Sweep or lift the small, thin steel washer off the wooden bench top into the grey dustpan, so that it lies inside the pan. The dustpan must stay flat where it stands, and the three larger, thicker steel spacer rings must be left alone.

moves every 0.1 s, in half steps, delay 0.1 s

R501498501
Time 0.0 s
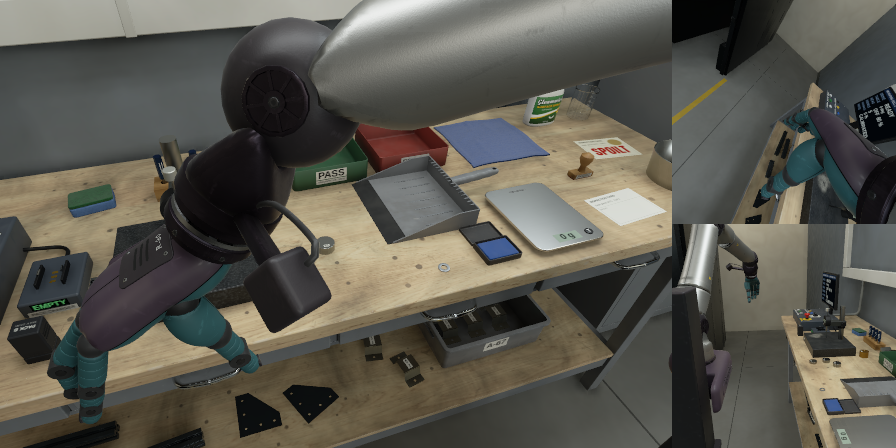C540 R466578295500600500404500470096t515488623i521606624m504606625r487607622l472604602e576499303

Rm500498500
Ri498500500m500481499r500489501l500498501
Ri496500500m500456485r500458494l502476507
Ri495500500m502445462r502437467l506446496
Rm502460457r503450448l507440468
Ri498500500m502483470l505463455
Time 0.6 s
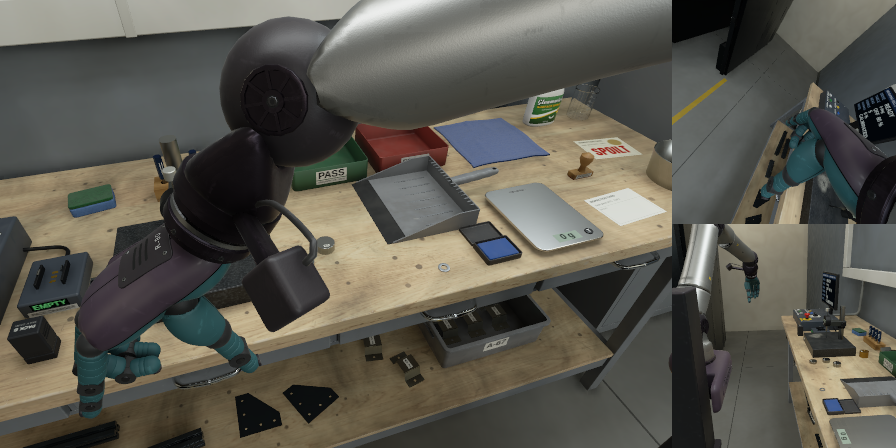C540 R466578295500600500404500470073t515488623i516604624m505547590r489542590l477549597e575499303

Rl501490465
Rm500499494l500500486
Rt500501500i500499500m500500495r500501495l500501494
R506500503t500512501i500489501
R508502506500502500500t500515501i500487501
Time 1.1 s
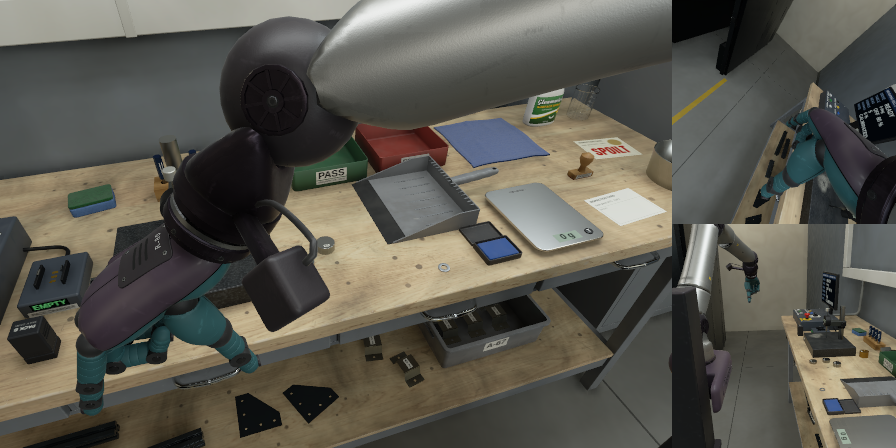C540 R466578295500600500404500470066t515492624i515601625m506543575r490540567l478539560e576499303

R512506513t500513499i500485495
R519510520500506500500t500511493i500486487
R526514530500508500500t500513484i500487483
R533518537500510500500t501510485i501490489
R540524547500512500500t501510489i501492495
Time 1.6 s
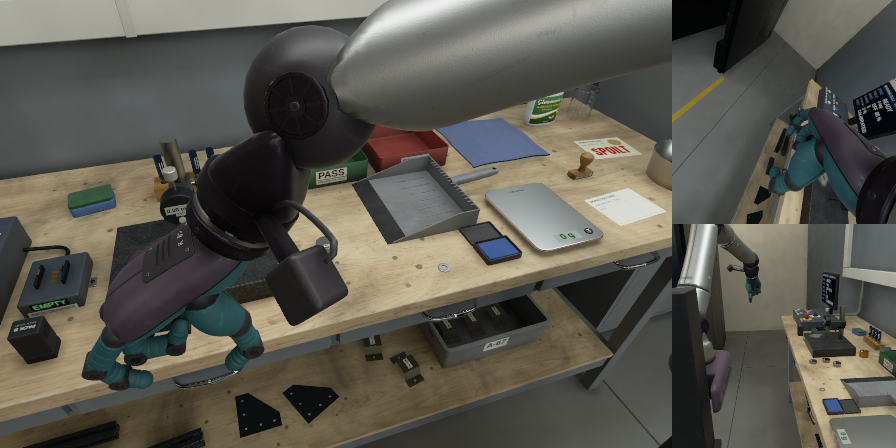C540 R469580299500600500403500474030t516515611i516577609m506543574r490540566l479539560e578497304

R544528555500514500500t500504496i500497499
R551532562500516500500t500504499i500497500
R557536568500518500500t500502499i500498499
R564538575500520500500t500507499i501493498m500500498r500500498l500500498
R569542581500522500500t500501499i500497499m500501500r500500499l501500500
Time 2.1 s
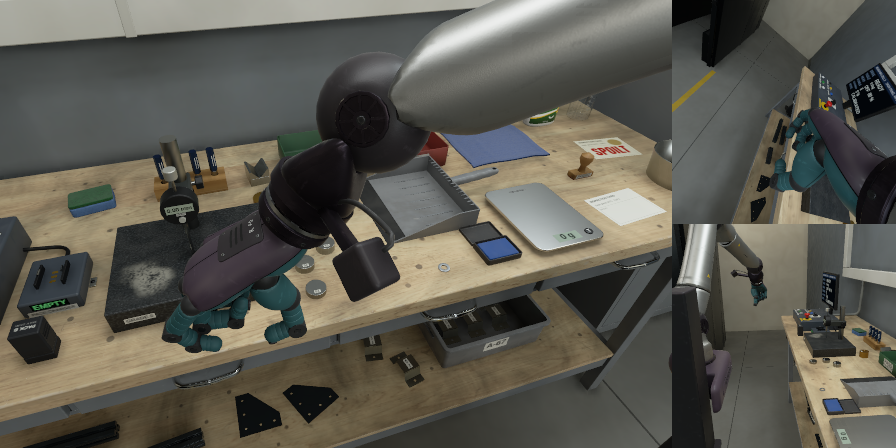C540 R479587311500600500401500485020t516522606i517570607m506543574r490540566l478539559e584494307

R572544586500522500500t501505499i501494499m500500498r500501498l500500498
R576546591500524500500t500499500i499503501m500500501r500500501l500500501
R579548593500524500500t500499501
R582550596500526500500
R584552599500526500500
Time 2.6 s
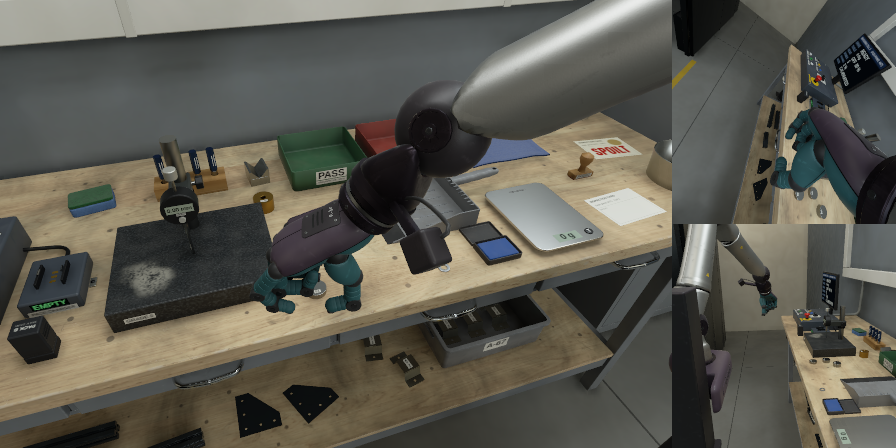C540 R492595326500600499400500499019t516523606i517570607m506543574r490540566l479539559e589492311

R586554603501526499500
R587554605501526499500
R589556604501528499500
R589556604500528500500
R589556604500528500500
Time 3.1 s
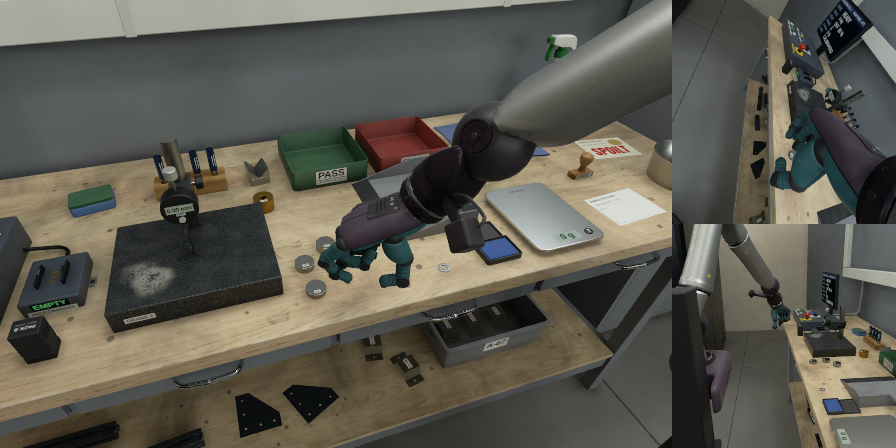C540 R511607348500600500402500519020t516523606i517571607m506544574r490540566l479539560e595491323

R587554605500528500500
R586554603500528500500
R583552601500526500500
R582552596500526500500
R577550592500524500500
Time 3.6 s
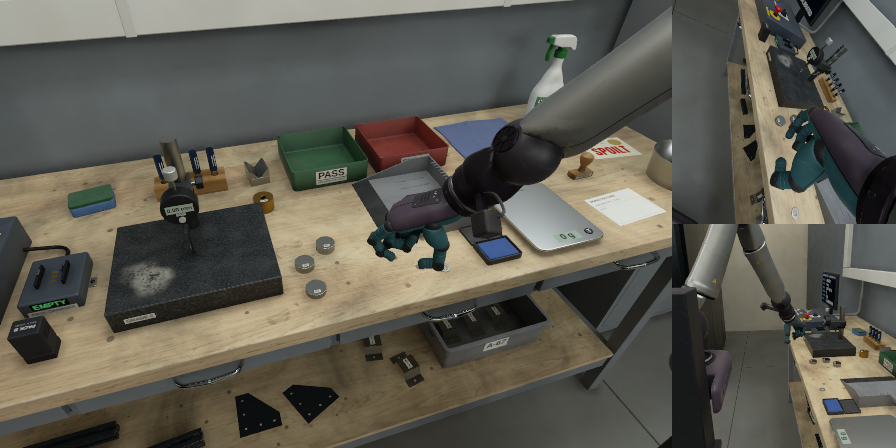C540 R527617367500600500407500537020t516523606i517571607m506544574r490540566l479539560e604495342

R575548589500524500500
R570546585500522500500
R568544582500522500500
R562540576500520500500
R558538569500520500500e550538555
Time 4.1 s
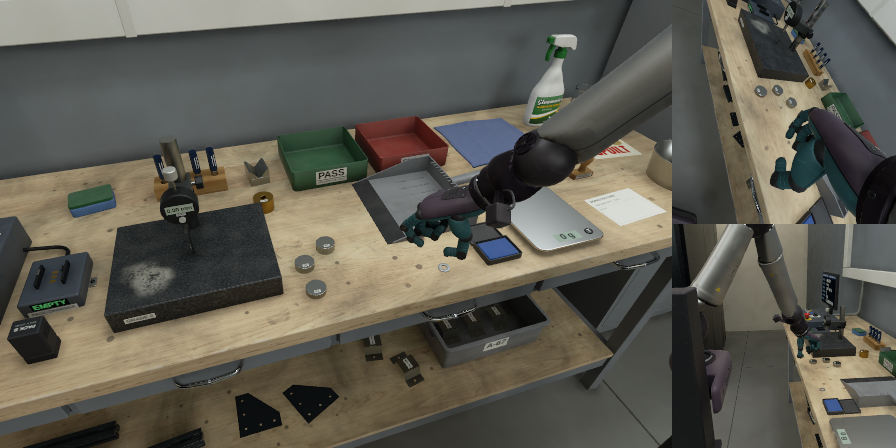C540 R541627384500600499414500550020t516523606i517571607m506544574r490540566l479539560e615503357

R553534560503518500500e546534548
R547530555500516500500e540530539
R539524546501512501500
R532520539500510500500
R525514529501508499500
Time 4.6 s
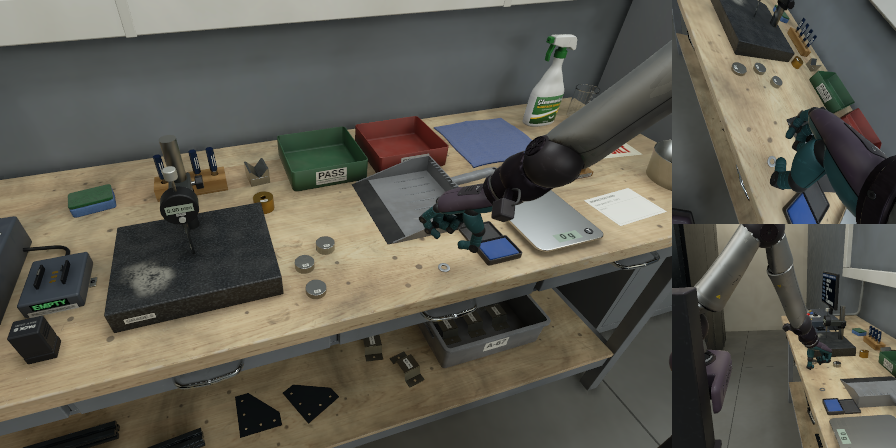C540 R550632395500600499419500559020t516523606i517571607m506544574r490540566l479539560e623509365

R518508522501506499500
R512506513
hold
hold
hold
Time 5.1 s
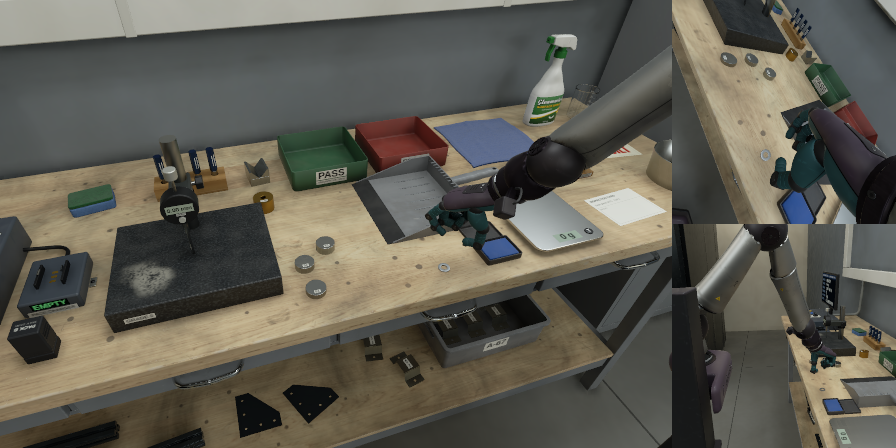C540 R553634398500600500421500561020t516523606i517571607m506544574r490540566l479539560e624510366

R500498497
hold
hold
hold
hold
R501498496
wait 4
R500504500
R500510500
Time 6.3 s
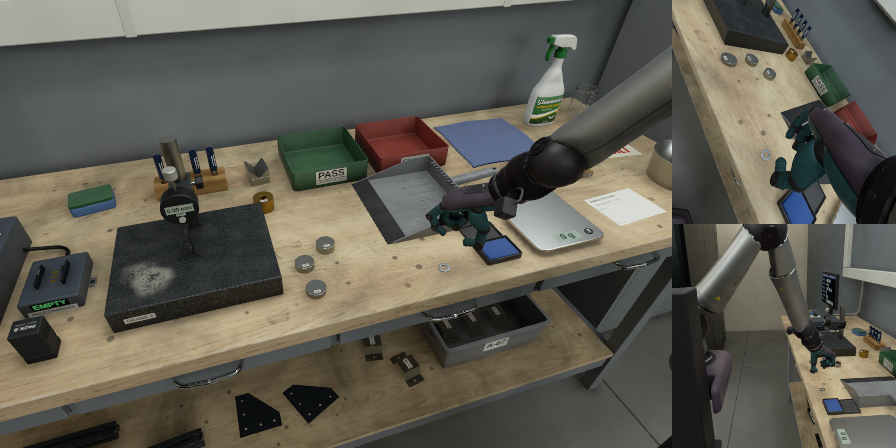C540 R553634397500600500421500561020t516523606i517571607m506543574r490540566l479539560e624510366

R501518501
R500526503
R501534504
R500542506e501538535
R501546507e499542537
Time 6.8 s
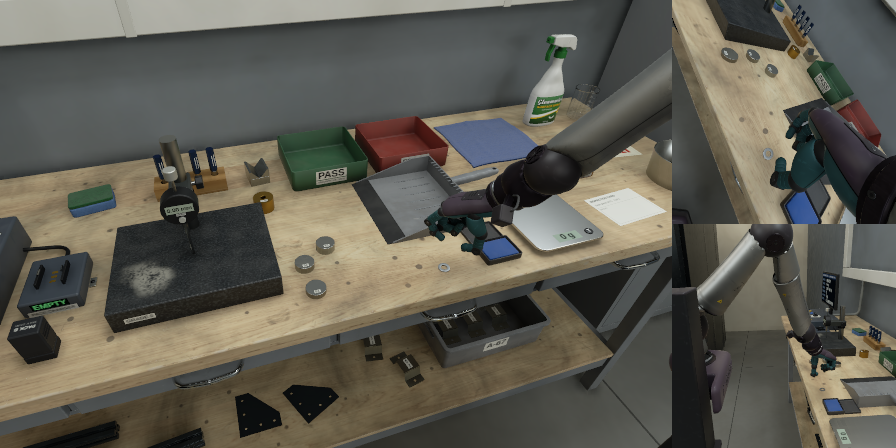C540 R553639398500600500421500561020t516523606i517571607m506544574r490540566l479539560e625515370

R501550507e495544535
R500552506e494544534
R500550506e494544531
R499544504e494540528
R500538506e492536524
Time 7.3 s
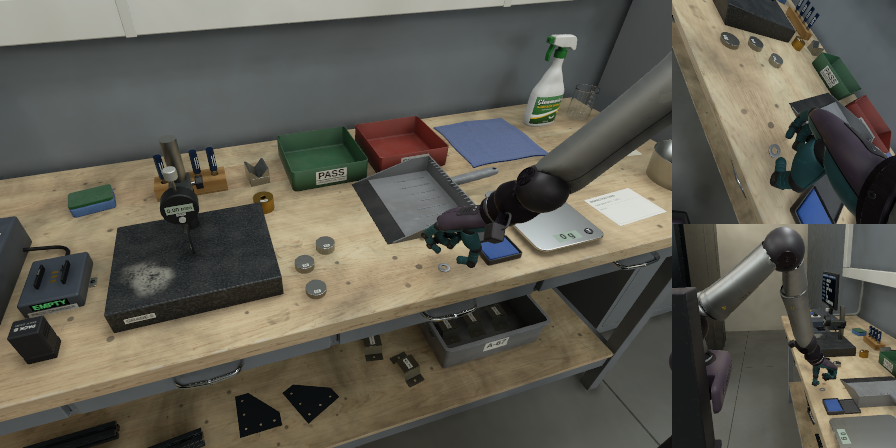C540 R553649400500600500421500561020t516523606i517571607m506544574r490540566l479539560e624523377

R500530503e491526517
R499522501e491518511
R500512500e494510506
Re497504503
hold
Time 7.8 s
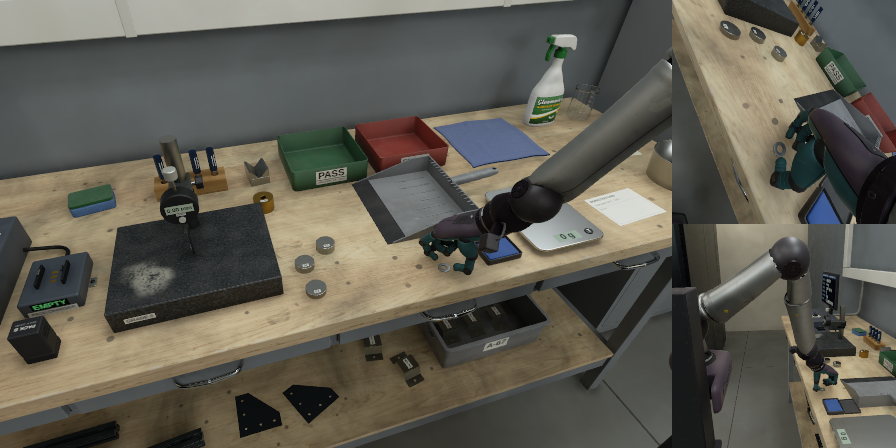C540 R553653401500600500421500561020t516523606i517571607m506544574r490540566l479539560e623527379

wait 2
R500502497
R500504497
R500508497
R500508497
R500510497
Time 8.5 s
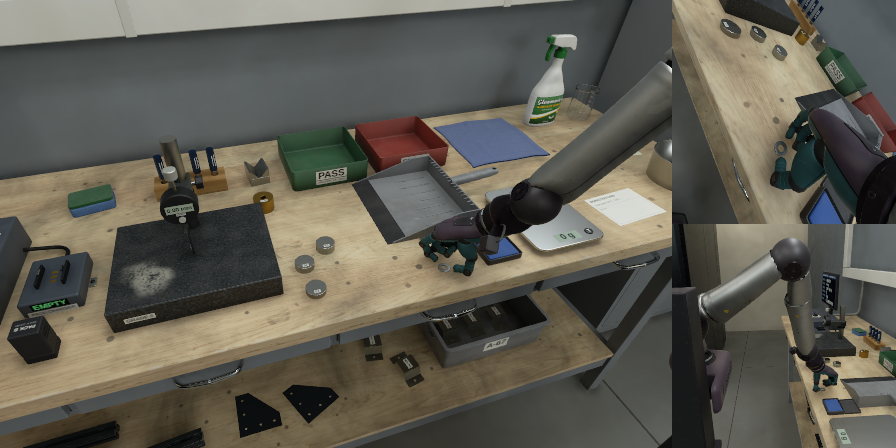C540 R553654400500600500421500561020t516523606i517571607m506544574r490540566l479539560e622528380

R500508497
hold
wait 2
R500502497
Ri500501501
hold
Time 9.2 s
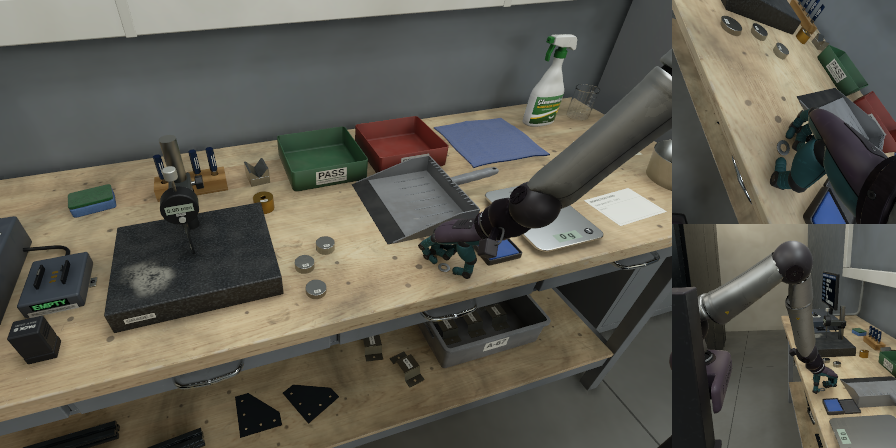C540 R552656400500600500421500561020t516523606i517571607m506544574r490540566l479539560e622529381

R500502497
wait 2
Rt501505500i500496501
hold
Ri501495501
Rt500502500i500495500
Ri500495500
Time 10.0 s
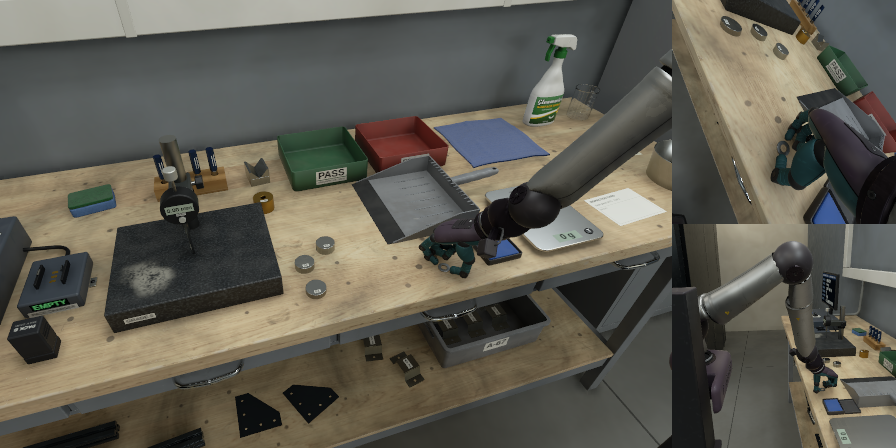C540 R552656400500600500421500561012t517528606i518566607m506543574r490540566l479539560e622529381

Rt500497500i501495500
R501502499i501496501
Ri501496501
Ri500496500
Ri500496500
Ri500498501
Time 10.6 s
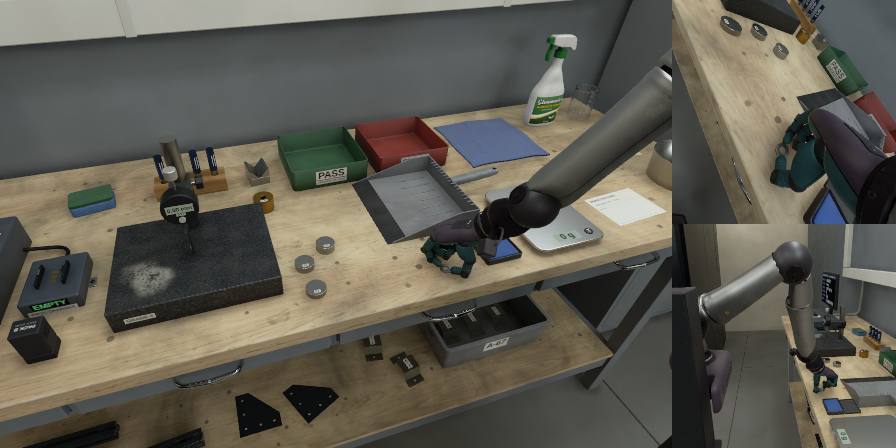C540 R552656401500600500421500561012t517525606i518559607m506543574r490540566l479539560e622529381

Rt500503499i500499499r500500499
Rt500505499i500497499m500500497r500500497l501500497
hold
Rm500500497r500500497
Rt500502498i501496498m500500497r500500497l500500498
Rm500500497r500500497l500500498
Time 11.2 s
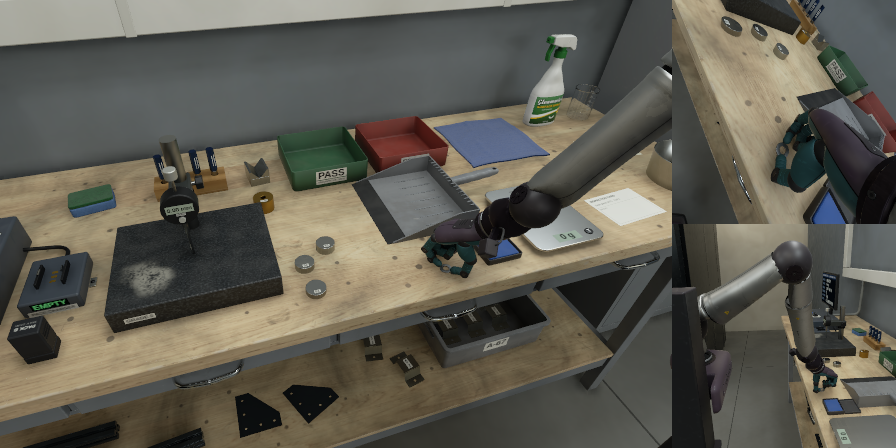C540 R553655400500600500421500561010t518527607i518561608m506544569r490540562l479539556e622529381

hold
Rm500500497r500501498l500501498
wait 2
R500496497m500501498r499501498l500501498
R500488497
R500480497
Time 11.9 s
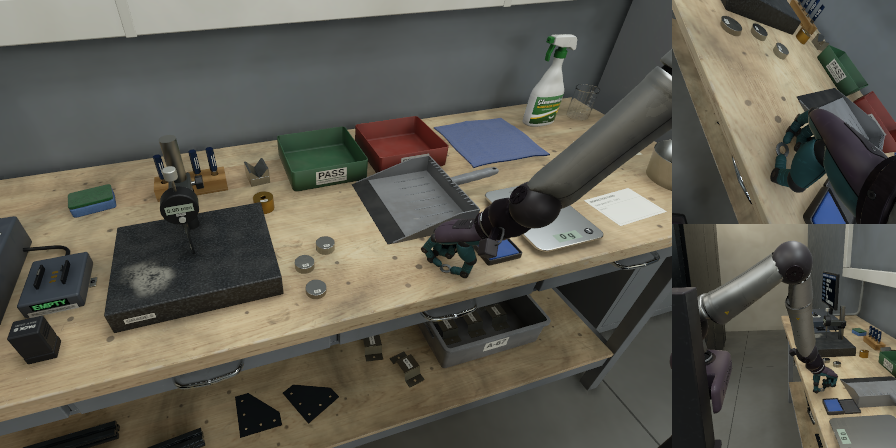C540 R553655400500600500421500561011t518527607i518561608m506544565r490541558l478541553e622529380

R501474499
R501472499
R501474499
R500480497
hold
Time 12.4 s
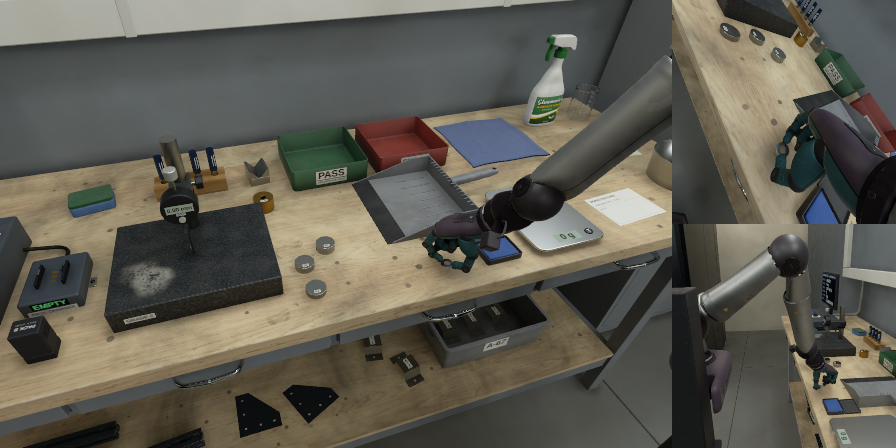C540 R553651400500600500421500561011t518527607i518561608m506545564r490541557l478541552e622524378

hold
hold
hold
R501496499
R500492500
R500486500
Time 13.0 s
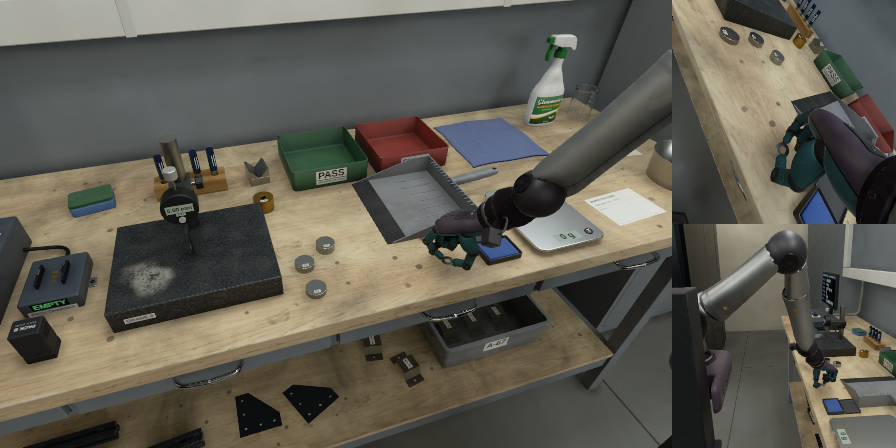C540 R553650400500600500421500561011t518527607i518561608m506545564r490541557l478541552e622523377

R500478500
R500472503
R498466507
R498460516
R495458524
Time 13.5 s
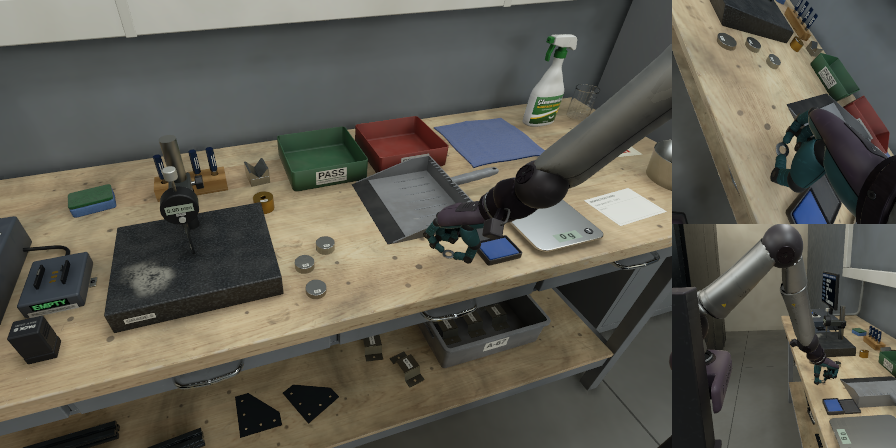C540 R552645402500600500421500561011t518527607i518561608m506545564r490541557l478541552e621518373

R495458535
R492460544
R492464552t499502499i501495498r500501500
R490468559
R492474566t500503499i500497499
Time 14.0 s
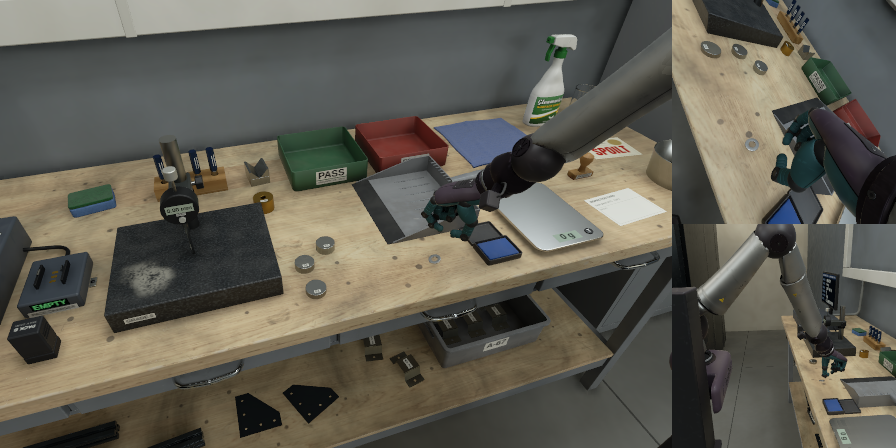C540 R551637410500600500421500561007t517528606i519556606m506545564r490542557l478541552e618514369

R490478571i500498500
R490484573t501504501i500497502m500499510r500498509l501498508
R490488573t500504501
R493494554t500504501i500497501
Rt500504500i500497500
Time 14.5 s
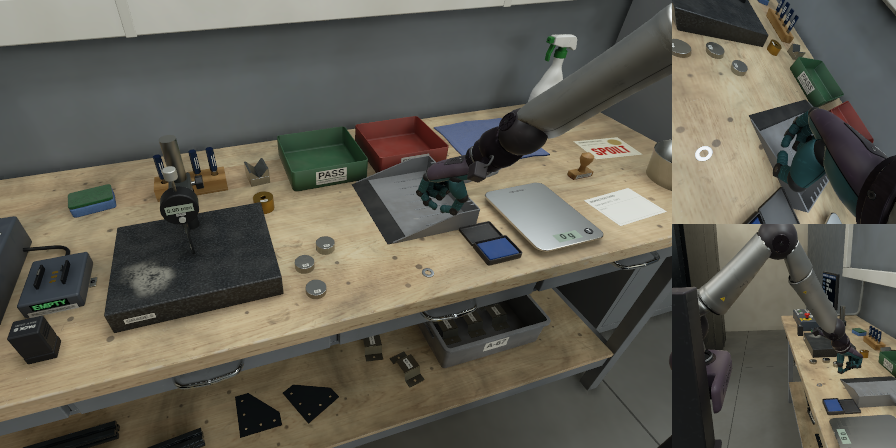C540 R549634425500600500421500561000t517534606i519553608m506543574r490540566l479539560e614515370

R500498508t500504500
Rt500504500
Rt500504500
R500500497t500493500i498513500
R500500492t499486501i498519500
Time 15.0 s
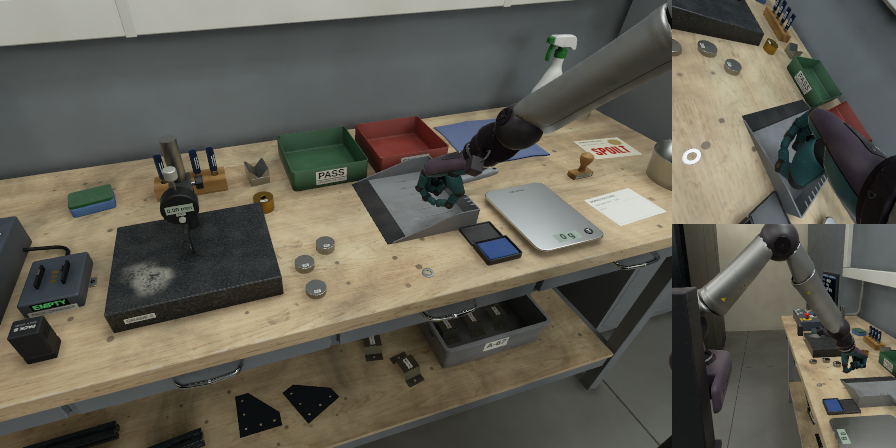C540 R549634426500600500421500561000t517537606i519554608m506544574r490540566l479539560e614516371

R499500484t499487500
R498500474t500492500
R495500466
R494502456
R494504448
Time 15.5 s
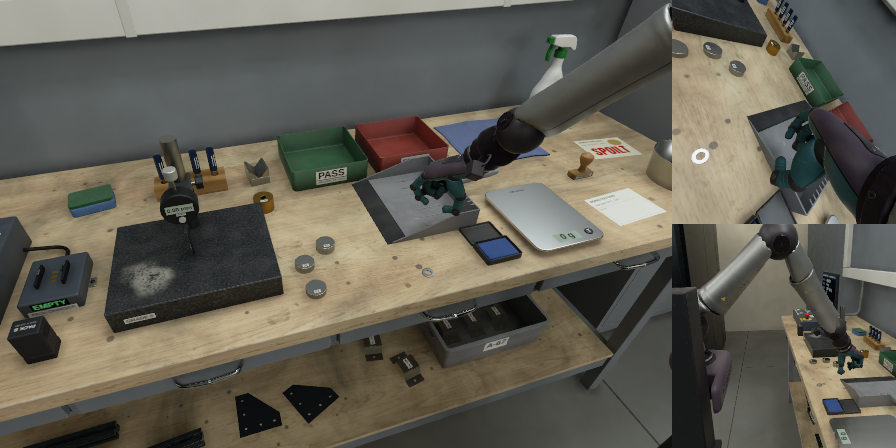C540 R549635421500600500421500561018t517524607i517570608m506544574r490540566l479539560e614515370

R493506440
R491510436
R490514432
R490522429
R490528432
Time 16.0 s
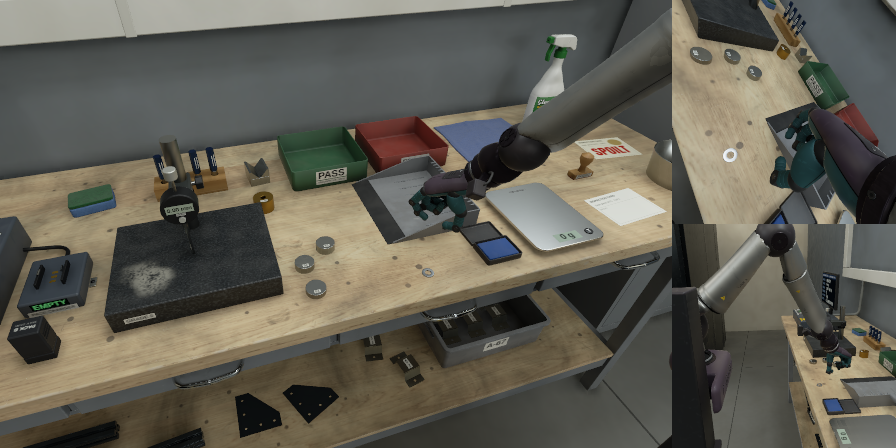C540 R546637409500600500421500561018t517524607i517570608m506544574r490540566l479539560e614513368

R491536436
R491544445
R494548453
R495552463
R496550473
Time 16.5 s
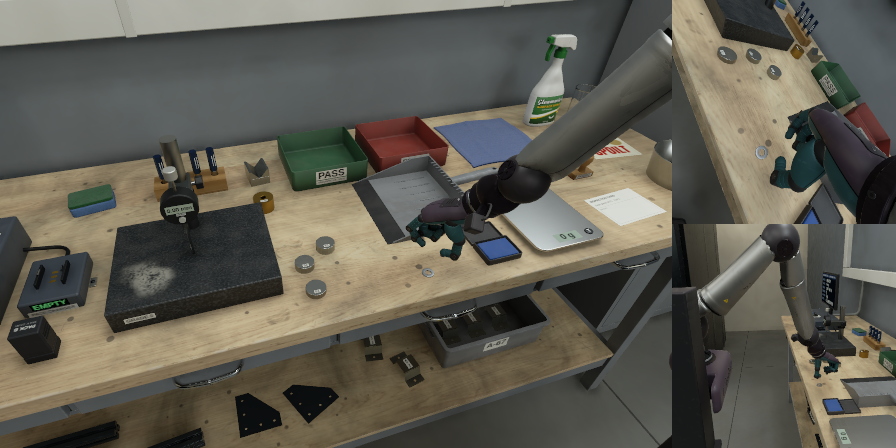C540 R545645399500600500421500561018t517524607i517570608m506544574r490540566l479539560e612518372

R498546483
R497538489
R500528494
R500520497
hold
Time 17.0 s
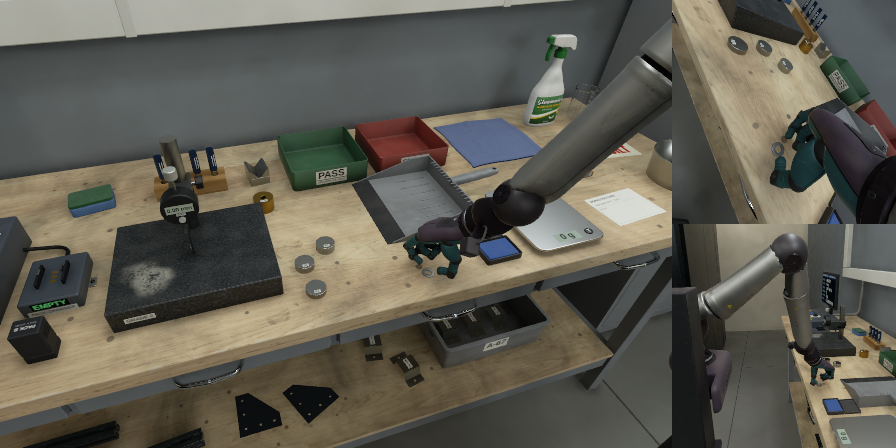C540 R544653397500600500421500561018t517524607i517570608m506544574r490540566l479539560e611524377

R501504499
hold
hold
R500502497e507508507
R499506496e505512509
R500510494e504514510
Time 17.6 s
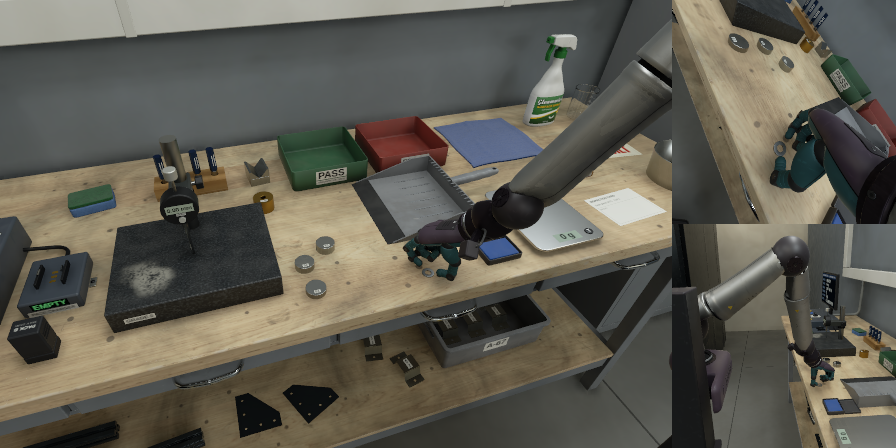C540 R544654397500600500421500561018t517524607i517570608m506544574r490540566l479539560e612526378

R501512496e501514507
R501510496
R500508497
hold
hold
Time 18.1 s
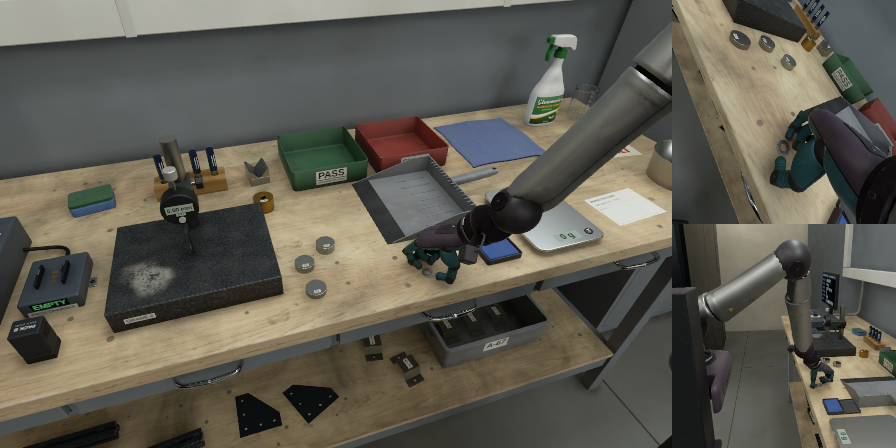C540 R544656397500600500421500561018t517524607i517570607m506544574r490540566l479539560e612528379

hold
Rt500505500i500495501
hold
Ri500495500
Rt500502500i500495500
Ri500495500
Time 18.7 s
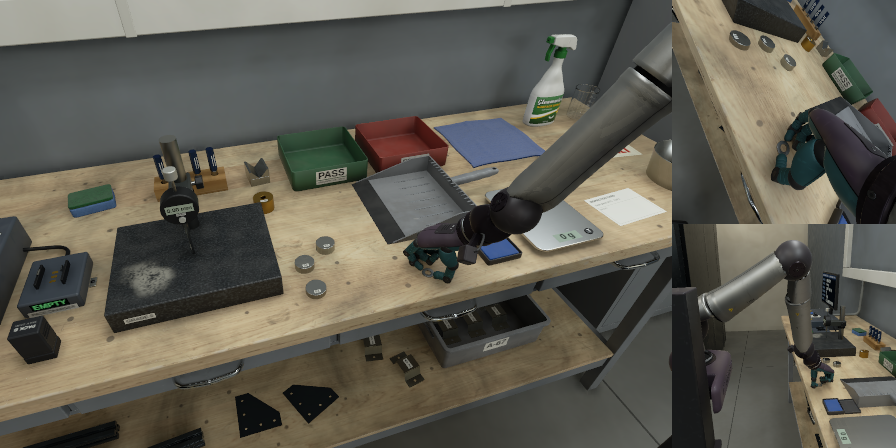C540 R544656397500600500421500561010t517529607i518564607m506544574r490540566l479539560e612528379

Rt500502500
Rt500499499i500499499r500500499l500500499
Rt500500499m500500498r500500498l500500498
Rm500500497r500500497l500500497
Rt500502500i500498501m500500497r500500497
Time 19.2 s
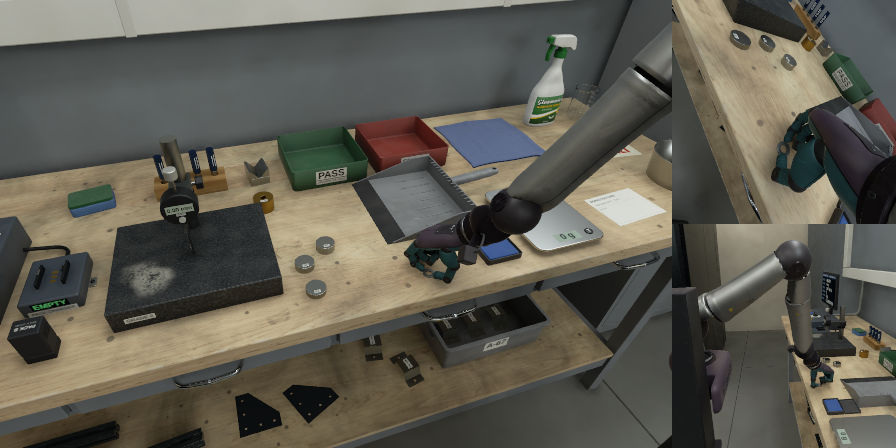C540 R544656397500600500421500561010t517528606i518563607m506544572r490540564l479539558e612528379

Rm500500497r500501498l500501498
hold
hold
R501496499
R501488499
R500480503
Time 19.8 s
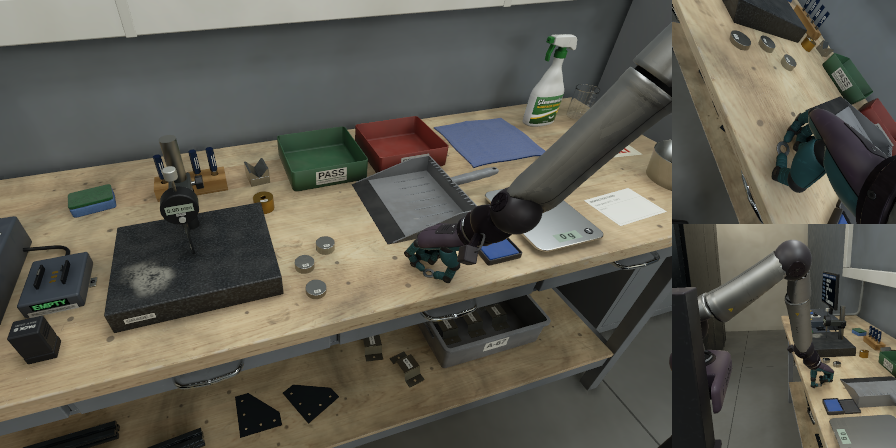C540 R544655397500600500421500561009t517529607i518563608m506544570r490541562l478540556e612527379

R497472508
R492468524
R485464542
R477464569
R470466587
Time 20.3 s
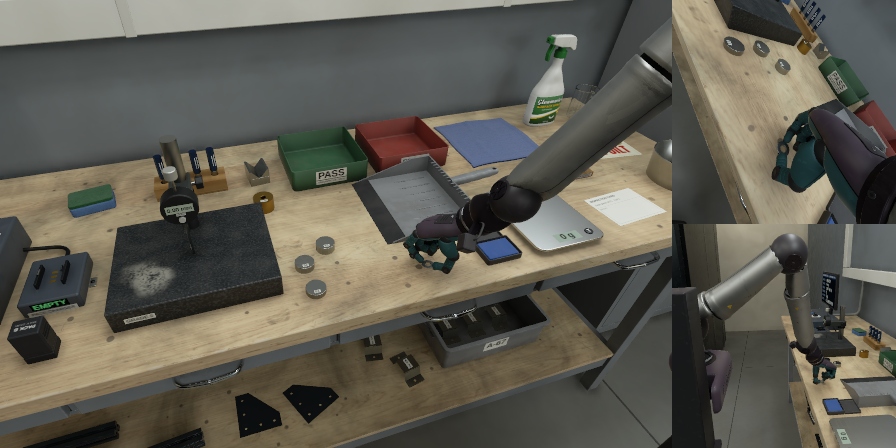C540 R543650401500600500421500561009t517529607i518563609m506544570r490541562l478540556e610523375

R467470607
R465478620
R469486630i500497498r500500499
R476494634
R493502634
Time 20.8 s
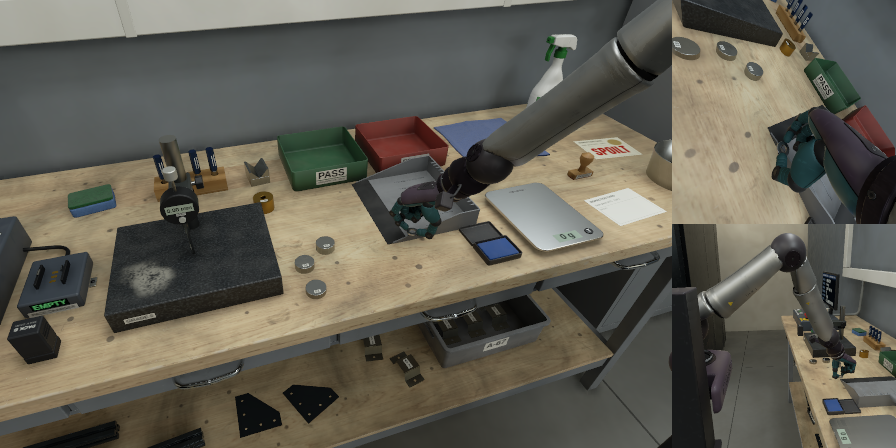C540 R537646420500600500421501561009t517529607i518563609m506544570r490541562l478540556e603524375

R510512629
R526520616
R536526601
R539528581
R537528564
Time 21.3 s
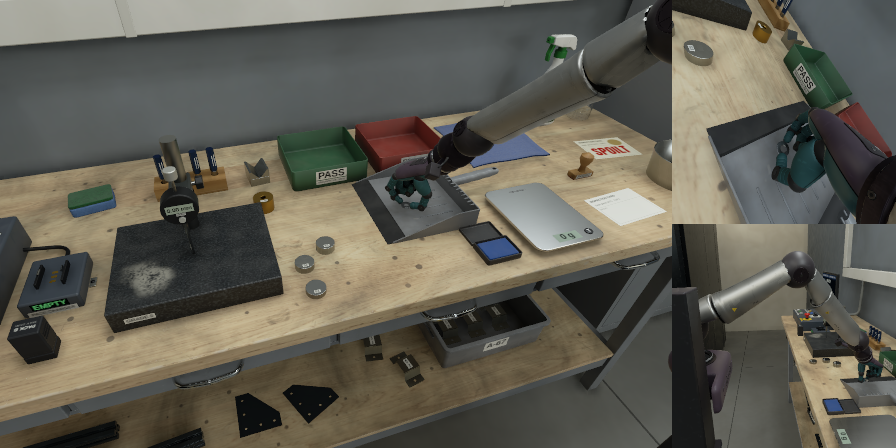C540 R540649447501600500421501561009t517529607i518563608m506544570r490541562l478540556e602537382

R527524543
R519518526
R510510513
hold
hold
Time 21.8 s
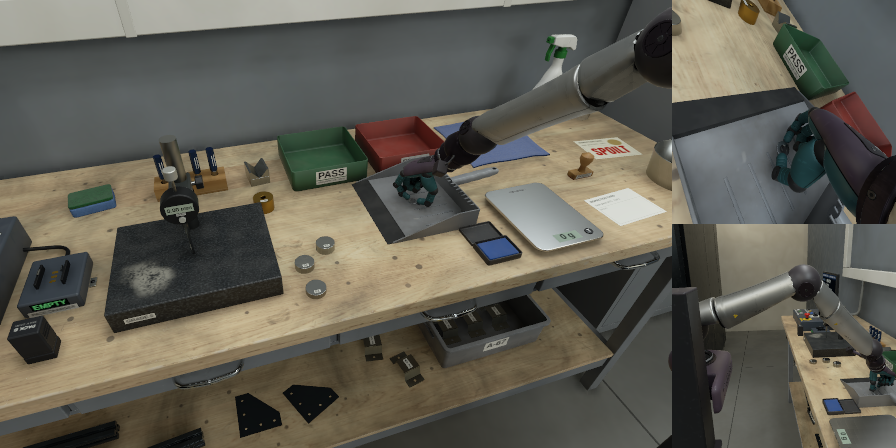C540 R544653454500600500421500561009t517529607i518563608m506544570r490541562l478540556e605543385

hold
hold
R500502497
R500504497
R500506497
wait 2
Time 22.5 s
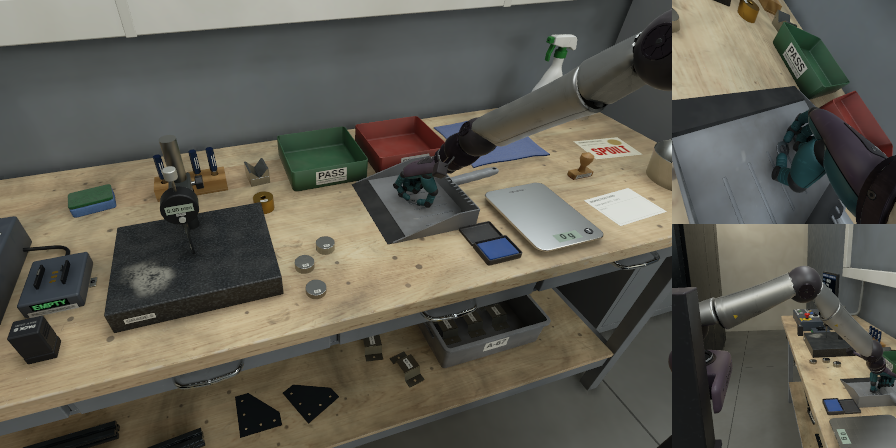C540 R544654454500600500421500561009t517529607i518563608m506544570r490541562l478540556e605544385

hold
hold
Rt500500499i500499499
Rt500501500i500500501
Rt500498500i500502500
Rt500495501i500505500
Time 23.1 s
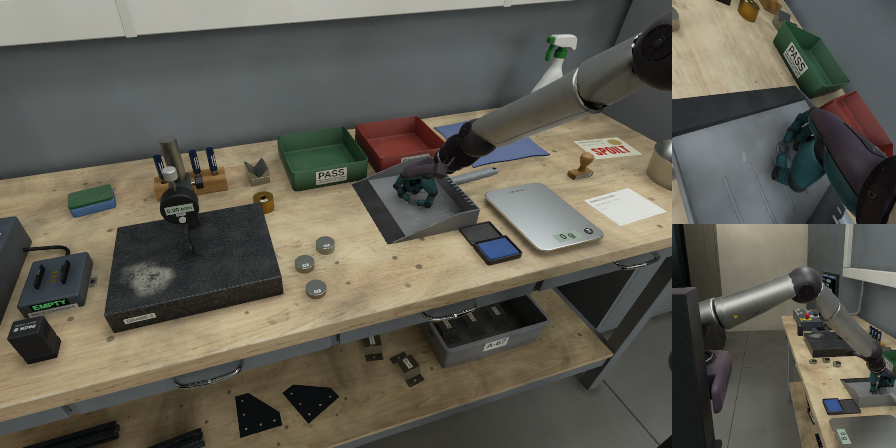C540 R544654454500600500421500561009t517529607i518563608m506544570r490541562l478540556e605544385

Rt499492501i499509499m500500501r500500501l500500501
Rt499495500i499507500m500500503r500500502l500500502
Rm500500504
Rr500500502
Rr500500502l500500501
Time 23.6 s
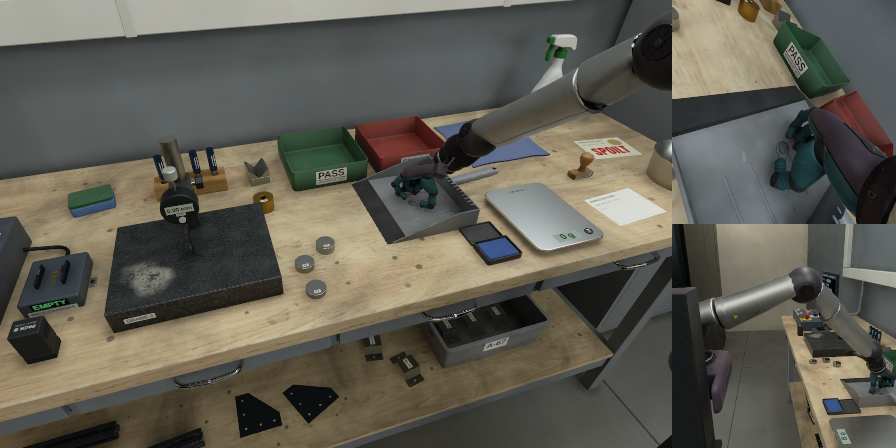C540 R544654454500600500421500561021t516522607i517572608m506543573r490541564l478540558e605544385

Rm500500501
Rr500500502
Ri500500499l501499501
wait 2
R501486499t499491504i498511507
R501474499t499486513i498520518
R500454497t499480516i498521517
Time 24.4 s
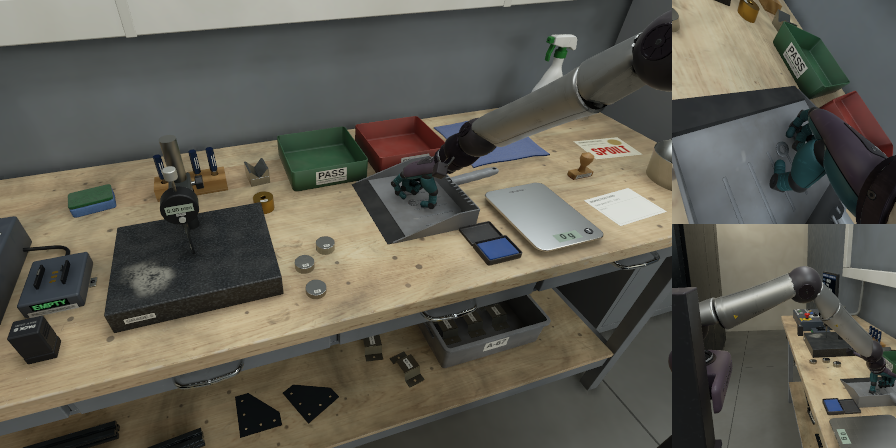C540 R544652455500600500421500561032t516514613i515579616m506543574r490541566l479539559e605542385

R502444493t501484511i501517510e492456480
R502428490t501492505i502511502e492442472
R505406485t500498501i500502500
R508398473t500499501i499499500
R511396465t499498500
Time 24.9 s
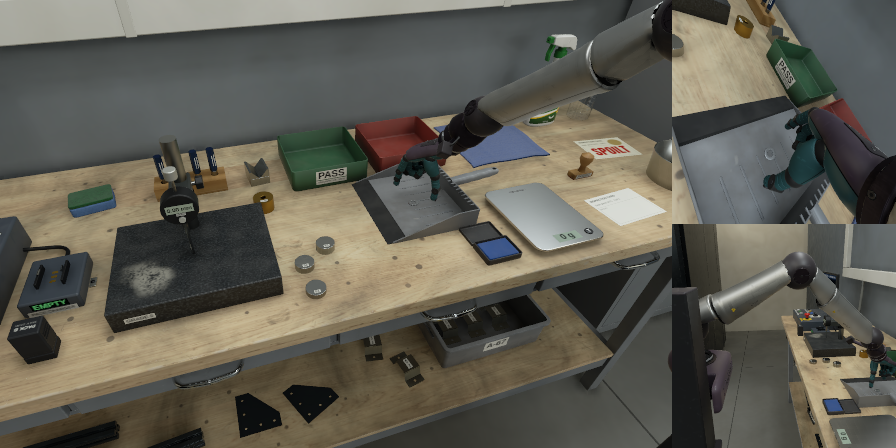C540 R545638453500600500421500561056t516499625i515597626m506543574r490541566l479539559e605531380

R514400454i500499500
R518404447
R520416440
R520426437
R521442438
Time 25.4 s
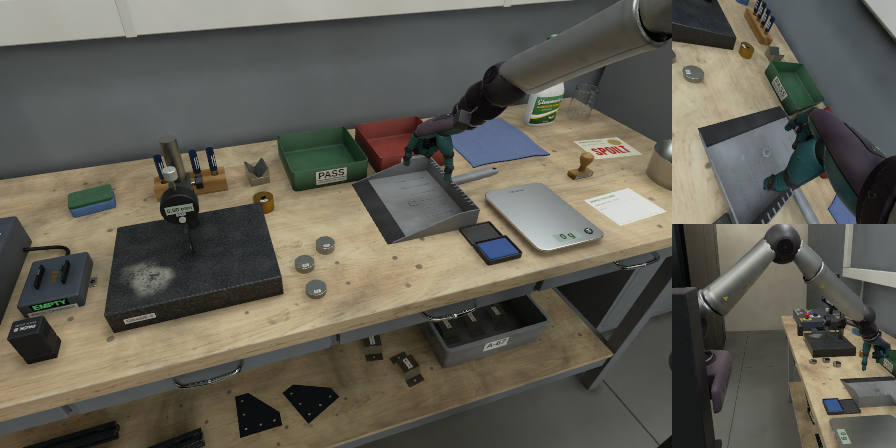C540 R547620443500600500421500561057t515497625i515596626m506543574r490541566l479539559e608515369

R518454444
R516468454
R512480466
R507490479
hold
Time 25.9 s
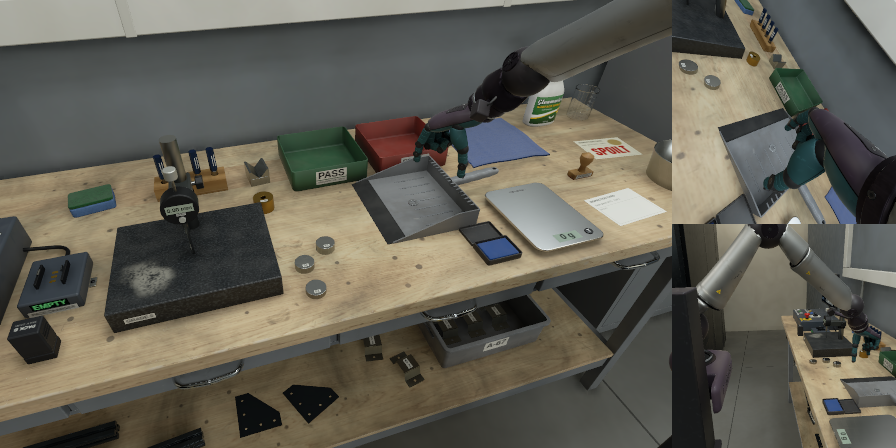C540 R550614435500600500421500561057t515497625i515596626m506543574r490541566l479539559e611507362

R502498493
hold
hold
hold
hold
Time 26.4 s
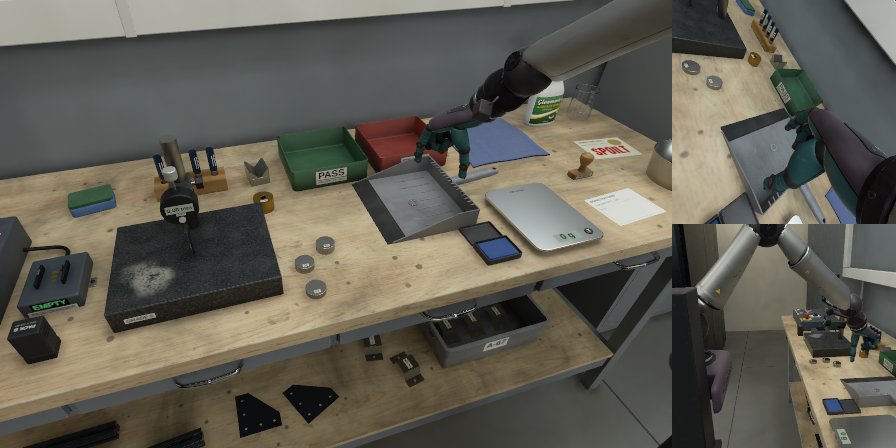C540 R550614434500600500421500561057t515497625i515596626m506543574r490541566l479539559e611507362

hold
hold
hold
hold
hold
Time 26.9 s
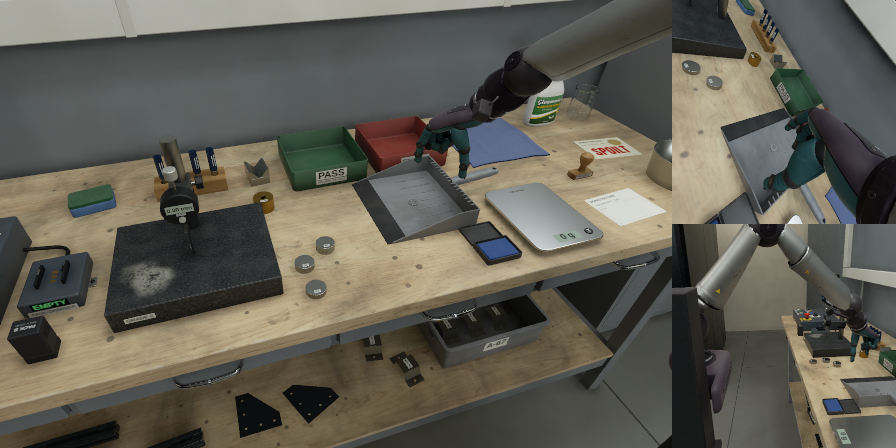C540 R550614434500600500421500561057t515497625i515596626m506543574r490541566l479539559e611507362

done
